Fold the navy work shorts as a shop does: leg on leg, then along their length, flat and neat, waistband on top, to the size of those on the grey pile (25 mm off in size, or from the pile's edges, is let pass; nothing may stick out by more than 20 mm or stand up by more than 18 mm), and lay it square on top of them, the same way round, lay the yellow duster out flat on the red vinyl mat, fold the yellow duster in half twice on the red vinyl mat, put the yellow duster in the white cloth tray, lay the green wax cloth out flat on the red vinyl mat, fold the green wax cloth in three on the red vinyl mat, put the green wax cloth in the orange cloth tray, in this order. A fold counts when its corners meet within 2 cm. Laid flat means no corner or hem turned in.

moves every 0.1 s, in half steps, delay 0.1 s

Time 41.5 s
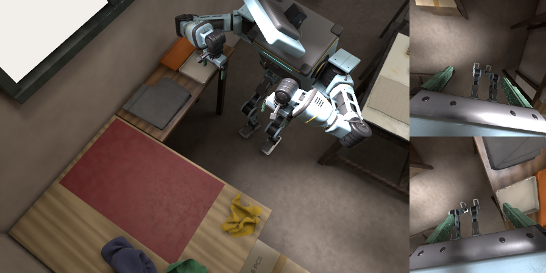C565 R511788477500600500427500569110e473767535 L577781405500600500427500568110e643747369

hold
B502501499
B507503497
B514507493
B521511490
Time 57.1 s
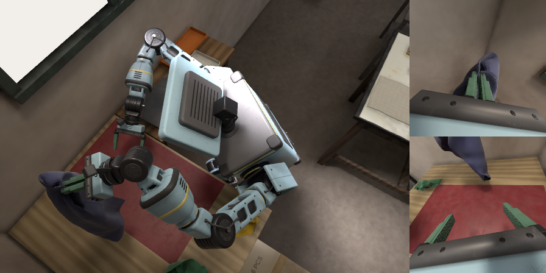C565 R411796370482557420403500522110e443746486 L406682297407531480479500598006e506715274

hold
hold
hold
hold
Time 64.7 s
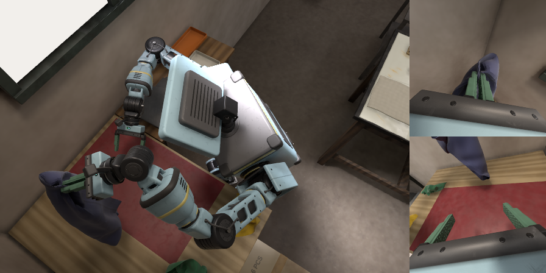C565 R413794368486557419403510524110e441760487 L406682297407530480479500598006e506715274

R502496497496500491500e498562492
R502492497496500491500e500558491
R502488497493502487500e500546491
R505484491490504476500
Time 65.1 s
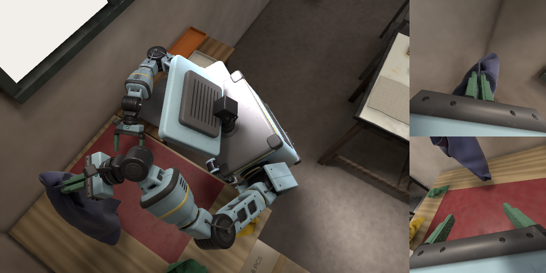C565 R413793368490555417405518524110e441774486 L406682297407530480479500598006e506715274

R508480486489506471500
R509474484489506471500
R511478485490506469500
R509478484488506468500
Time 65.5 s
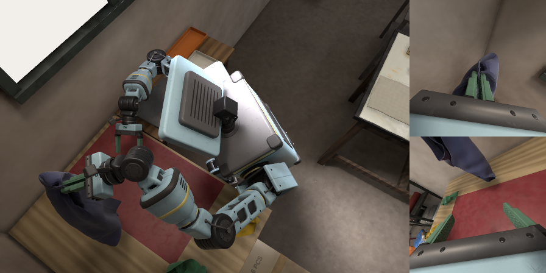C565 R415788365497550414412540526110e440778484 L406682297407531480479500598006e506715274

R509478484488504468500
R509478484490504469500
R508478486490506469500
R508478486490506469500
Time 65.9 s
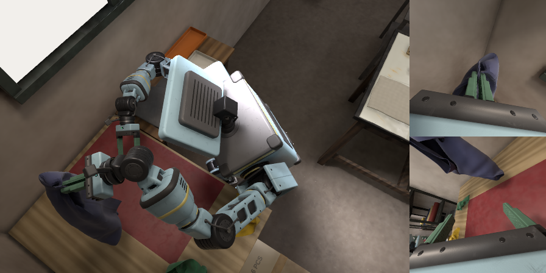C565 R417784361505543410426562525110e439779482 L406682297407531480479500598006e506715274

R511480485490506469500
R509480484490506469500
R508478486490506469500
R508476486488506468500
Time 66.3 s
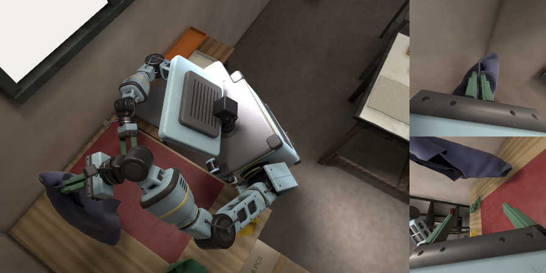C565 R419779358510534407444580523110e438780480 L406682297407531480479500598006e506715274

R508476486487506470500
R508478486489504471500
R508478486490504469500
R506478485490506469500
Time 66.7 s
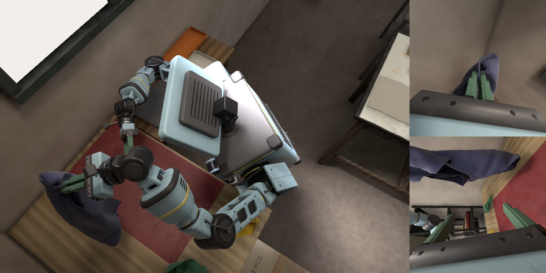C565 R421774355514523404466592518110e437782478 L406682297407531480479500598006e506715274

R508476486490506469500
R508476486490506469500
R507480488491506472500
R505484491491504479500
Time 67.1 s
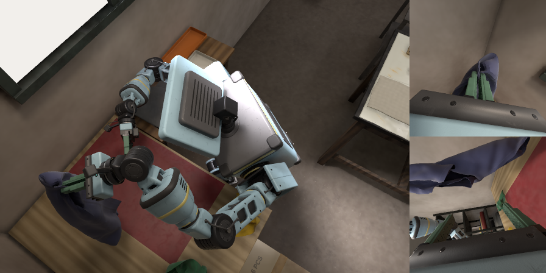C565 R422769352513513402489599512110e437783477 L406682297407531480479500598006e506715274

R503490495494502485500e500498500
hold
hold
R500500500
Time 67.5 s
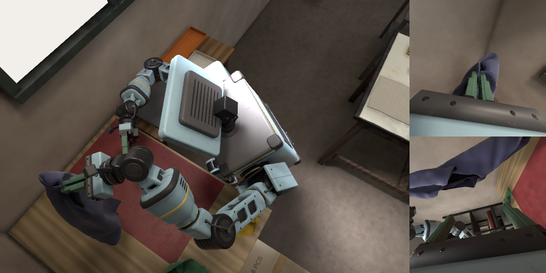C565 R423767351513509401499600508110e437783476 L406682297407531480479500598006e506715274

hold
hold
hold
hold
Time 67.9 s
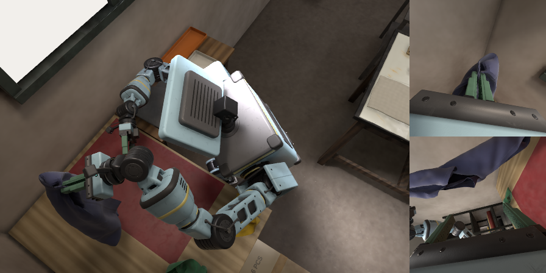C565 R423767351513509401498600509110e437783476 L406682297407531480479500598006e506715274

hold
hold
R501498498499502493500
R500498496499504486500
R500498491498506478500
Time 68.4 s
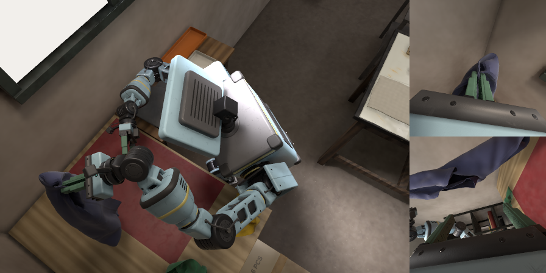C565 R423767350512508401502600508110e437783476 L406682297407531480479500598006e506715274

R501498489498508471500
R500498488499508469500
R499498490499508469500
R499498490500508468500
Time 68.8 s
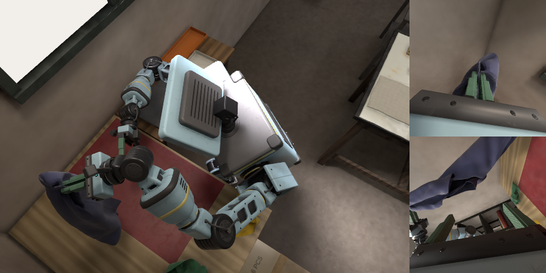C565 R422766348508505400523597507110e436781476 L406682297407531480479500598006e506715274

R500496488500510468500
R500496488499510469500
R500496488497508469500
R499498490497508469500
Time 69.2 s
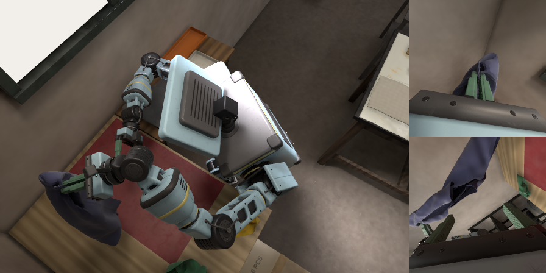C565 R422766345502503400547588503110e435775476 L406682297407531480479500598006e506715274

R500498488499508469500 L500498500
R500496488499508469500
R499496490500508468500
R499498490500510468500
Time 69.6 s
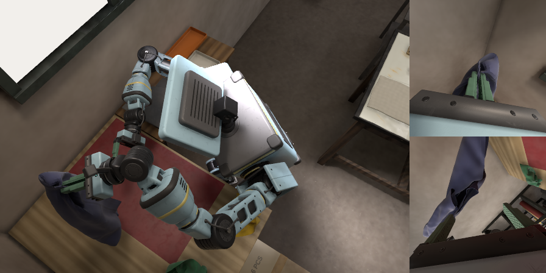C565 R422765343496501400566575499110e433762475 L406682297407531480479500598006e506715274

R497500489499510469500e497452485
R497500489499508469500
R499502490500508468500
R499500490499510469500
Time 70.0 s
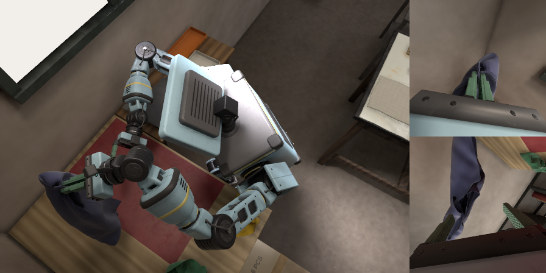C565 R422765341490502401582556493110e433751472 L406682297407531480479500598006e506714274

R499498490499508469500
R499498490499508469500
R500498488499508469500
R501498489499508469500
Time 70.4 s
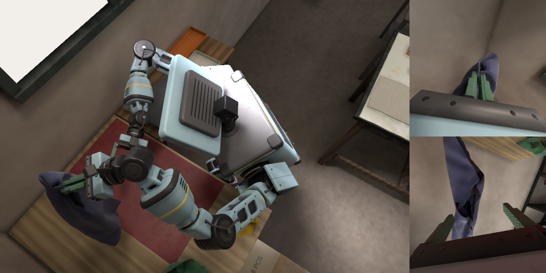C565 R421765338484505401593535487110e432745468 L406682297407531480479500598006e506714274

R500498491500510468500
R500498491500510468500
R500500488499508469500
R500500488499508469500
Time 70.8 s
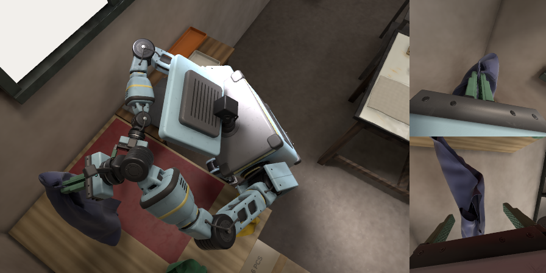C565 R421764336479509403597512480110e432740465 L406682297407531480479500598006e506714274

R499498490499508469500e503478483
R501500489499508469500
R501498489499510469500
R500498488499510469500
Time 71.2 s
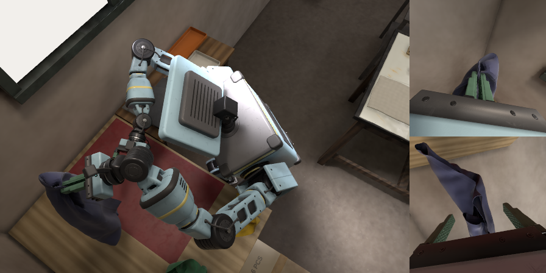C565 R421764334476513404596489474110e432737461 L406682297407531480479500598006e506715274

R501500489499508469500
R499500493499506474500
R500500496498504483500
R501500498499502493500
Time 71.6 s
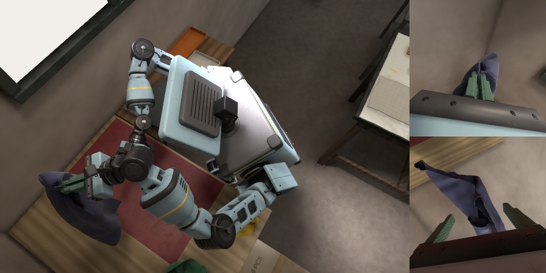C565 R421764332474517405590469469110e432733458 L406682297407531480479500598006e506715274

R501500498499502497500
hold
R500500500
hold
R500500500500500500494
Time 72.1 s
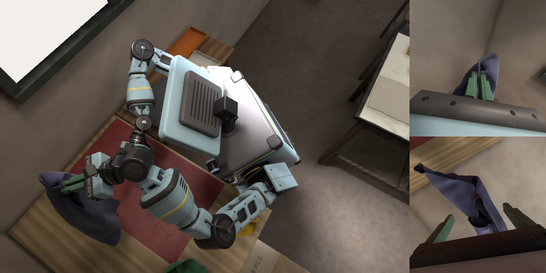C565 R421764331473517405589466468110e432733457 L406682297407531480479500598006e506715274

R497500489
R492502473500498500484
R486506451497498501500
R482508433496498503487
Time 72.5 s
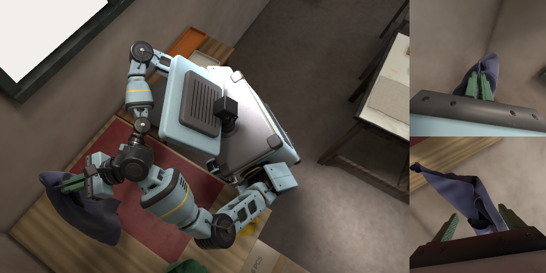C565 R420764327474517405589466469090e431734455 L406682297407531480479500598006e506715274

R479510427497498501500
R481510427497498501500
R481510427497498501500
R481508427
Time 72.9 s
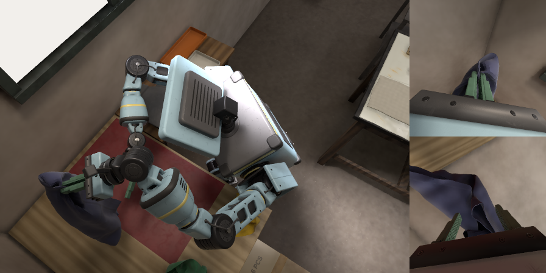C565 R416767311475515404590467471077e427738440 L406682297407531480479500598006e506715274

R484506438
R489504455
R495502476
R498502495
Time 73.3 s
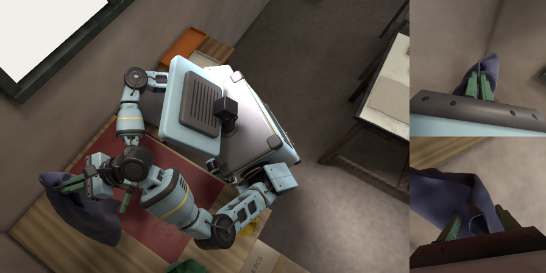C565 R413768299475515404590467472077e427742427 L406682297407531480479500598006e506715274

R499500502
hold
hold
hold
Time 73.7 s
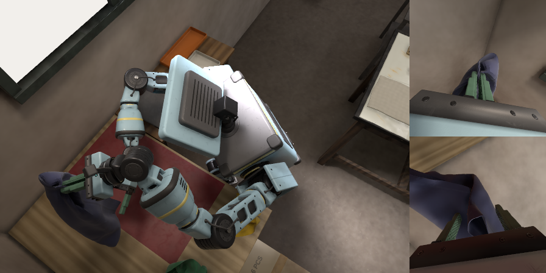C565 R413768299475514404590466472077e427742426 L406682297407531480479500598006e506715274

hold
hold
hold
hold
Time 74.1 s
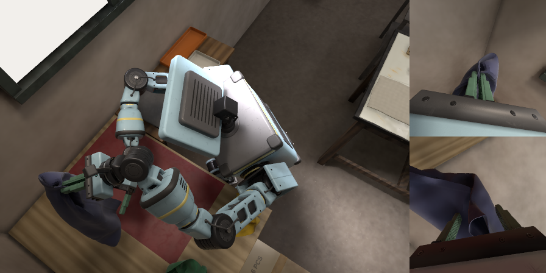C565 R413768299475514404590467472077e427742426 L406682297407531480479500598006e506715274

hold
hold
R500500500500500500484
hold
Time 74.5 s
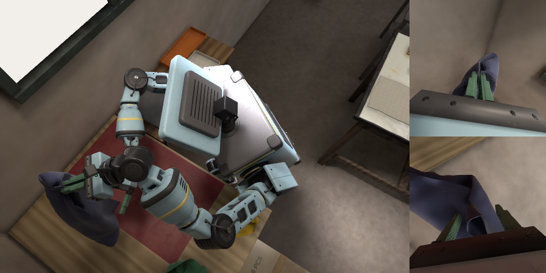C565 R413768299475514404590467472077e427742426 L406682297407531480479500598006e506715274

hold
hold
R500500500500500500485
hold
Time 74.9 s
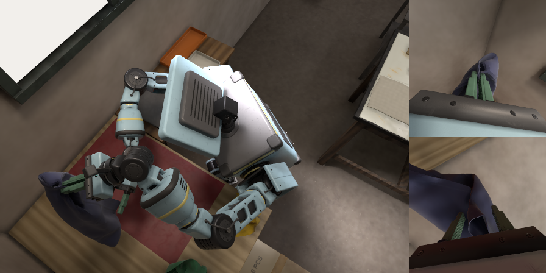C565 R413768299475514404590467472054e427742426 L406682297407531480479500598006e506715274

hold
hold
R502500501500500500485
hold
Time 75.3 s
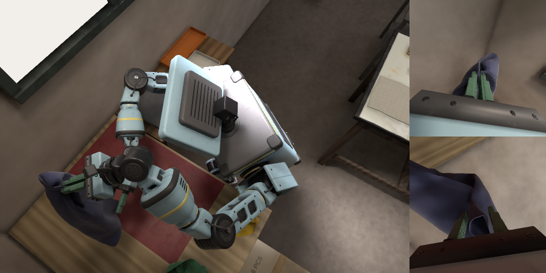C565 R413768299475514404590467472039e427742426 L406682297407531480479500598006e506715274

R500500500500500500497
R500500500500500500490
hold
R500500500500500500494
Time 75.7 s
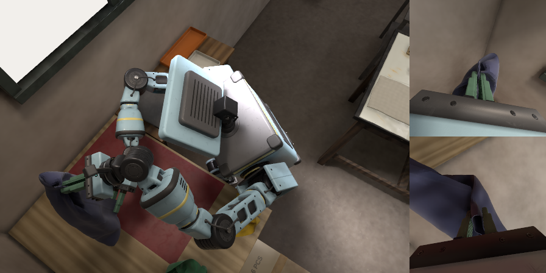C565 R413768299475514404590466472021e427742426 L406682297407531480479500598006e506715274

hold
hold
hold
R500500500500500500492
R500500500500500500492
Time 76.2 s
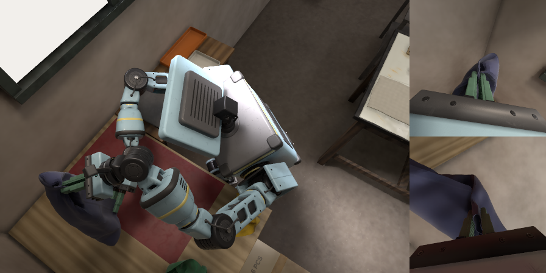C565 R413768299475514404590466472015e427742426 L406682297407531480479500598006e506715274

R502500501500500500495
hold
hold
hold
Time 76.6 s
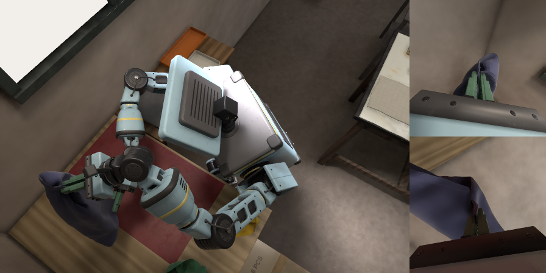C565 R413768299475515404590466472003e427742426 L406682297407531480479500598006e506715274

hold
hold
hold
hold
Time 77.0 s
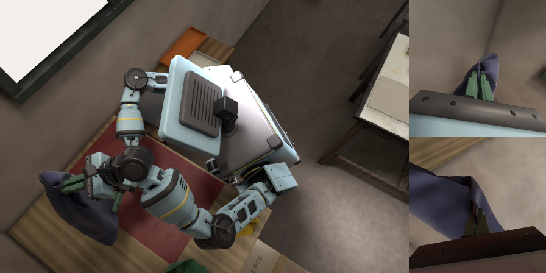C565 R413768299475515404590466472003e427742426 L406682297407531480479500598006e506715274

hold
hold
hold
hold
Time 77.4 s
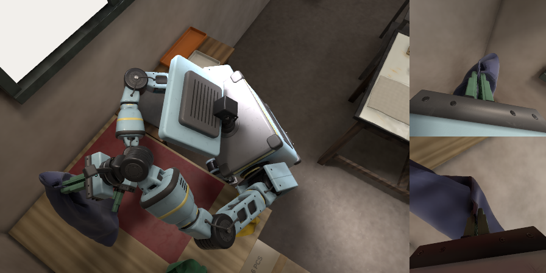C565 R413768299475514404590466472003e427742426 L406682297407531480479500598006e506715274

hold
hold
hold
hold
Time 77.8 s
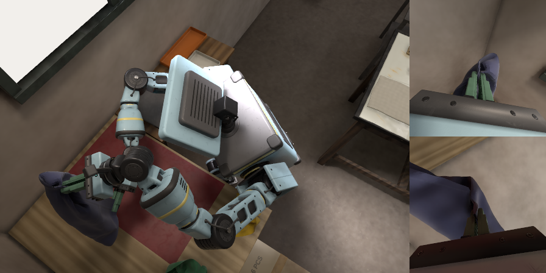C565 R413768299475514404590466472003e427742426 L406682297407531480479500598006e506715274

hold
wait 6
R501496503503496504500 L503504495502500501500
R501492507506490510500 L503508486506500501500
R500486512508482514500 L505514478508500502500
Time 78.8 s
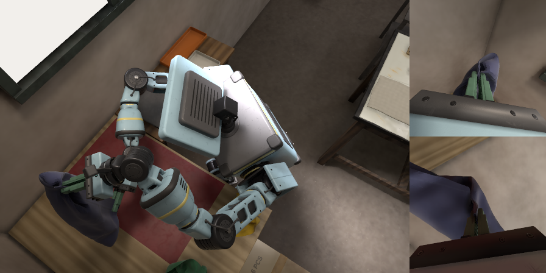C565 R413768299476515404591468473003e427742427 L407682297407531480479499598006e506715273

R501482514511476518500 L506520476510500503500
R500476516512476520500 L507524474512500502500
R499476518513476518500 L508526473512498502500
R500474521513474518500 L508526473511498501500
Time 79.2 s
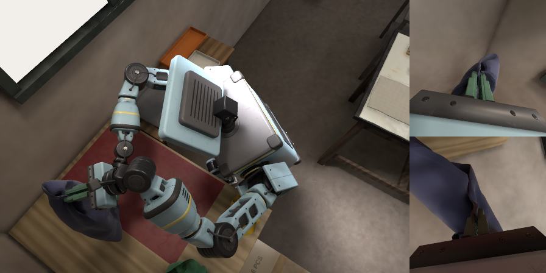C565 R413764302489520403597481485003e428737430 L408687291407531482478492597006e508719268

R500472521512474520500 L506526476511500501500
R499470522512476520500 L507526479512500502500
R498468524513476518500 L509528480512498502500
R498466524513476518500 L512528479512498502500
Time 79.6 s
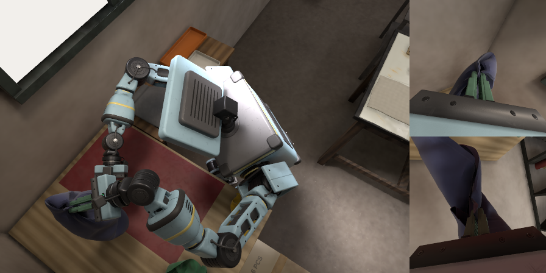C565 R413758306504528404600497503003e429733433 L409693286406531484478483596006e511724261

R497464526512476520500 L512530482512498502500
R492462527511488525500 L514532483517498503500
R485460531508502530500 L513534484523496504500
R483450534507506532500 L516536484525494505500
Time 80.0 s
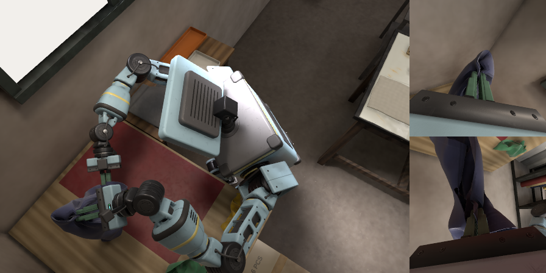C565 R411751312512538408598511518003e431728435 L412699282406531485476473593006e514730256

R480446537507508532500 L516536484525494505500
R478442540507508532500 L516536484526494503500
R479440538507508532500e531458526 L516540484526494503500
R480438537507508532500e526468524 L515542485526492503500
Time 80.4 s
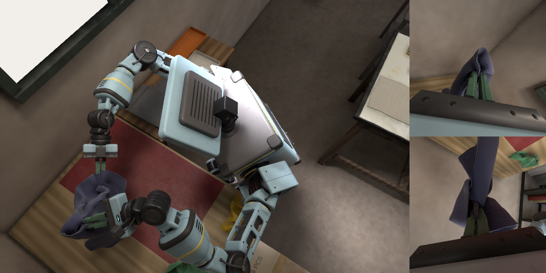C565 R407739320497544410593534514003e438716441 L416707278406531487473455585006e518736250

R482438531507510532500e522474519 L513542489526492503500
R484438525507510532500e521478512 L509540491523494504500
R486438517507508532500e520478505 L506542494523494504500e519524486
R490442510511510529500e522474494 L504544497526494503500
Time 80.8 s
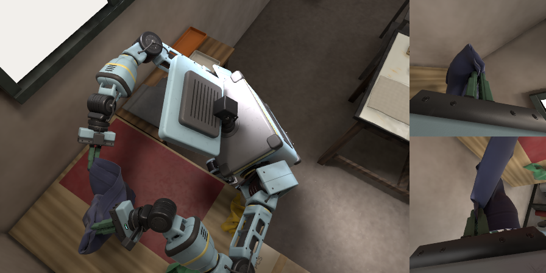C565 R403726327480547414583555510003e443710445 L418717276406531487470439573006e522743246

R493444505511512529500e523472488 L502542501527496501500
R495446502514514528500e517478482 L502544505525496500500
R493448501514514528500e511486476 L501544510522496501500
R494446499512516527500e509488475 L501544514522496501500
